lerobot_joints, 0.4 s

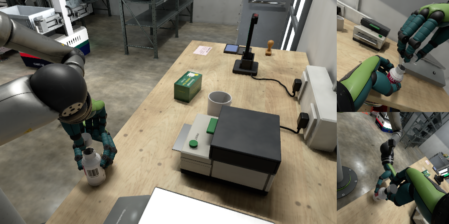R joints 85 13 -83 76 118 -76 -60, 489 83 146, -5 0 -100, -50 87 3, 21, tips 15 29 124, 20 66 126, 3 64 125, -12 60 121, -27 62 109. L joints 18 51 -52 126 -15 -41 135, 489 90 58, 41 -80 -43, -90 -43 -7, 37, tips 18 -21 124, 22 -72 126, 4 -73 126, -12 -70 121, -28 -65 110. Camera 804 -209 502, -28 75 -59, 94 34 -1
{"right_j1.pos": 84.9, "right_j2.pos": 12.7, "right_j3.pos": -82.8, "right_j4.pos": 75.7, "right_j5.pos": 118.0, "right_j6.pos": -76.0, "right_j7.pos": -59.7, "right_grip.pos": 22, "right_thumb_x.pos": 14.6, "right_thumb_y.pos": 29.0, "right_thumb_z.pos": 123.9, "right_index_x.pos": 20.1, "right_index_y.pos": 65.5, "right_index_z.pos": 125.5, "right_middle_x.pos": 3.4, "right_middle_y.pos": 64.4, "right_middle_z.pos": 124.9, "right_ring_x.pos": -12.5, "right_ring_y.pos": 59.7, "right_ring_z.pos": 121.1, "right_little_x.pos": -27.1, "right_little_y.pos": 61.9, "right_little_z.pos": 109.2, "left_j1.pos": 18.2, "left_j2.pos": 50.9, "left_j3.pos": -52.4, "left_j4.pos": 126.5, "left_j5.pos": -15.2, "left_j6.pos": -40.7, "left_j7.pos": 135.4, "left_grip.pos": 39, "left_thumb_x.pos": 18.3, "left_thumb_y.pos": -20.7, "left_thumb_z.pos": 124.2, "left_index_x.pos": 21.6, "left_index_y.pos": -72.4, "left_index_z.pos": 125.5, "left_middle_x.pos": 4.0, "left_middle_y.pos": -73.0, "left_middle_z.pos": 125.7, "left_ring_x.pos": -12.1, "left_ring_y.pos": -70.4, "left_ring_z.pos": 121.2, "left_little_x.pos": -27.9, "left_little_y.pos": -65.4, "left_little_z.pos": 109.6}

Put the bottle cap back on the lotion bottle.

{"right_j1.pos": 84.5, "right_j2.pos": 12.6, "right_j3.pos": -83.0, "right_j4.pos": 75.6, "right_j5.pos": 117.6, "right_j6.pos": -75.7, "right_j7.pos": -59.8, "right_grip.pos": 6, "right_thumb_x.pos": 17.9, "right_thumb_y.pos": 56.0, "right_thumb_z.pos": 113.9, "right_index_x.pos": 19.7, "right_index_y.pos": 43.2, "right_index_z.pos": 117.1, "right_middle_x.pos": 4.5, "right_middle_y.pos": 58.9, "right_middle_z.pos": 122.9, "right_ring_x.pos": -12.5, "right_ring_y.pos": 59.7, "right_ring_z.pos": 121.1, "right_little_x.pos": -27.0, "right_little_y.pos": 62.4, "right_little_z.pos": 109.3, "left_j1.pos": 18.0, "left_j2.pos": 50.8, "left_j3.pos": -52.5, "left_j4.pos": 126.3, "left_j5.pos": -15.2, "left_j6.pos": -40.7, "left_j7.pos": 135.5, "left_grip.pos": 23, "left_thumb_x.pos": 20.5, "left_thumb_y.pos": -66.0, "left_thumb_z.pos": 104.6, "left_index_x.pos": 20.2, "left_index_y.pos": -44.4, "left_index_z.pos": 116.3, "left_middle_x.pos": 4.3, "left_middle_y.pos": -57.7, "left_middle_z.pos": 120.5, "left_ring_x.pos": -12.2, "left_ring_y.pos": -65.7, "left_ring_z.pos": 120.3, "left_little_x.pos": -27.8, "left_little_y.pos": -66.1, "left_little_z.pos": 109.6}
